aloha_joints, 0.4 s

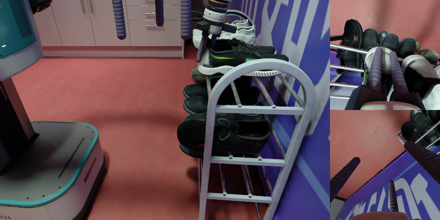R joints 158 5 5 89 16 -82 29, 621 -240 853, 0 0 -100, 0 100 0, 116. L joints 115 -2 28 46 11 -103 81, 726 85 677, -23 1 -97, -45 88 12, 22. Torso joints 417. Camera 689 -682 955, -11 83 -54, 99 11 -3
[2.004, -0.036, 0.483, 0.801, 0.191, -1.796, 1.416, 0.19, 2.753, 0.091, 0.092, 1.545, 0.286, -1.439, 0.509, 1.00, 0.417]

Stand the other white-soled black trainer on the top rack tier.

[2.001, -0.040, 0.478, 0.811, 0.175, -1.760, 1.404, 0.00, 2.754, 0.091, 0.092, 1.546, 0.285, -1.439, 0.509, 1.00, 0.417]
